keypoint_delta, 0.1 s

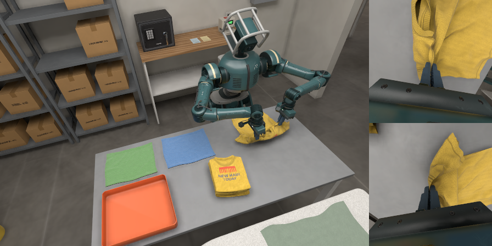R 341 936 853, 15 99 4, -26 0 97, 3. L 507 935 958, -15 99 -5, -33 -1 95, 4. Base. Camera 1818, -6 68 73, 100 9 0

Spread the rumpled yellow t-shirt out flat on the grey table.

R496483505501500505504500496 L504482501497500495494500504 B500500500
